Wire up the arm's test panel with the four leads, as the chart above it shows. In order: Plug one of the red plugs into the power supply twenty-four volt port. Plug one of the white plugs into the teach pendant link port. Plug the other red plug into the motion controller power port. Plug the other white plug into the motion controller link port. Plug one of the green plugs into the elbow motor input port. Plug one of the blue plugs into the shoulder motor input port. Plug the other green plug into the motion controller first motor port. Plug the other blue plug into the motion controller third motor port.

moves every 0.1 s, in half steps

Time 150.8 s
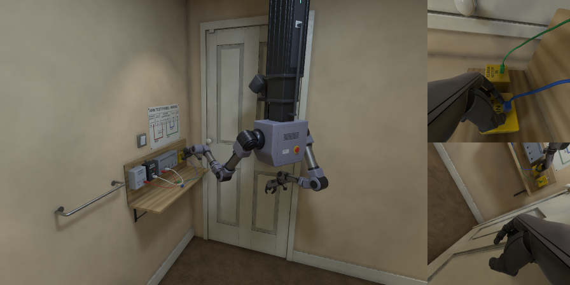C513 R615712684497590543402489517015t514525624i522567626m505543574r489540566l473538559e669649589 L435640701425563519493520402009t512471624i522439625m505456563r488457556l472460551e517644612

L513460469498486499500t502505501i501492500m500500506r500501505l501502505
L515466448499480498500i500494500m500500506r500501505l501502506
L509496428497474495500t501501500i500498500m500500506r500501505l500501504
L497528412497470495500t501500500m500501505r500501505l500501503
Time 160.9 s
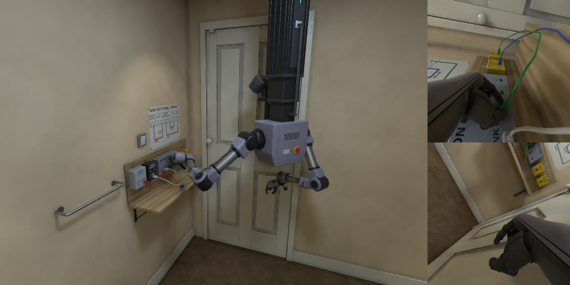C513 R617712683498590543402490517015t514525624i522567626m505543574r489540566l473538559e669649589 L417642653434567533477524406002t515465624i521442625m505455563r488457556l472460550e485627548

L475496507
L493496502500500500500
L493496502499500502500
hold
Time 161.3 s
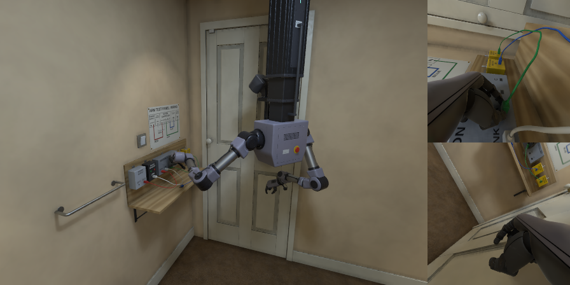C513 R616712684497590543402489517015t514525624i522567626m505543574r489540566l473538559e669649589 L417642653434568533477523406002t514465624i521442625m505455563r488457556l472460550e485627548

hold
hold
hold
L489498501
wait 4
L498498499
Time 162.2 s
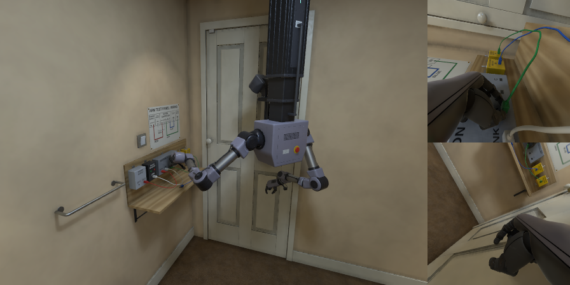C513 R616712684497590543402489517015t514525624i522567626m505543574r489540566l473538559e669649589 L417642653434567533477523406001t514465624i521442625m505455563r488457556l472460550e485627548

L503498497
hold
hold
hold
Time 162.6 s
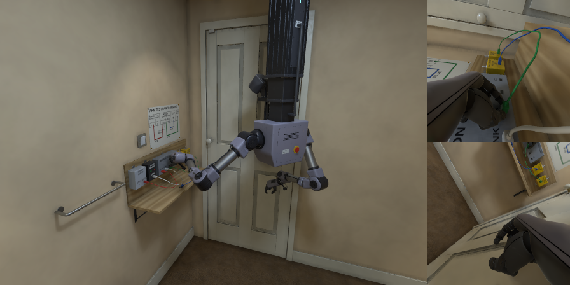C513 R616712684497590543402489517015t514525624i522567626m505543574r489540566l473538559e669649589 L417643653433567533477523406001t513465623i521442625m505455563r488457556l472460550e485627547

hold
hold
L502496499t508469486i498532482
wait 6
L502498499t504484494i499517493
Lt499500500i500501500
L500498500t500501500i500499500
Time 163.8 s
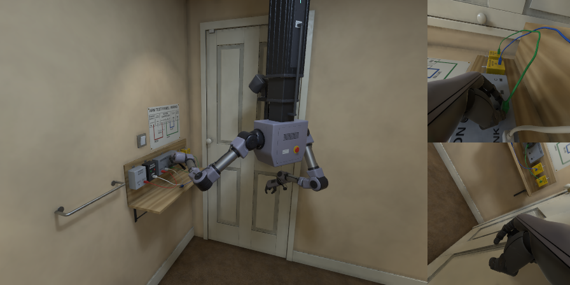C513 R615712684497590543402489517015t514525624i522567626m505543574r489540566l473538559e669649589 L417642653433567533477523406003t513466624i521441626m505455563r488457556l472460550e485627547

L498498499
L498498499t500500499i500500499
L500496500500498500500t500501500i500500499
L509490498500492500500t500505500i500496500m500500501
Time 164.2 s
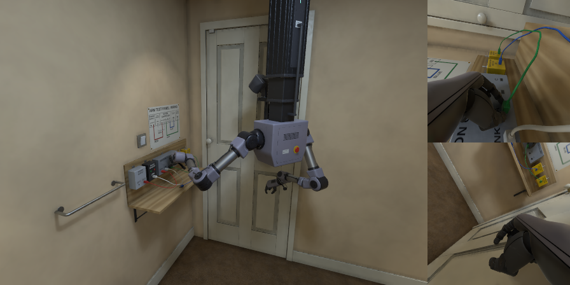C513 R615712684497590543402489517015t514525624i522567626m505543574r489540566l473538559e669649589 L417642653433567533477523405005t513467624i522439625m505455563r488457556l472460550e485627547

L518482497498486499500t501508501i501492500m500501505r500502504l500501504
L530478490496476499500t502508500i501491500m500500506r500501505l500501505
L540476485496468501500i500495500m500500506r500501505l500501505
L549482475496462501500t501503500m500500506r500501506l500501504
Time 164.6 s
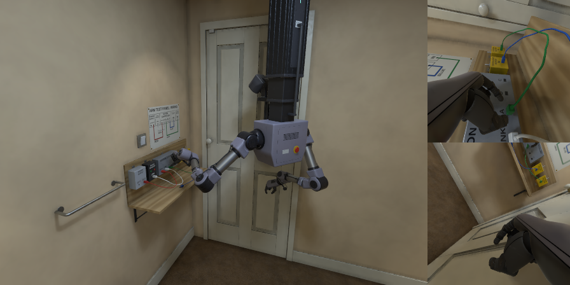C513 R615712684497590543402489517015t514525624i522567626m505543574r489540566l473538559e669649589 L423638651429568520492521403017t515475624i522431625m505456569r488458560l473461555e488631547

L553490470496460501500m500501505l500501504
L556500464496458501500r500501504l500501503
L559508461496458501500r500501502l500501502
L557518461496460499500
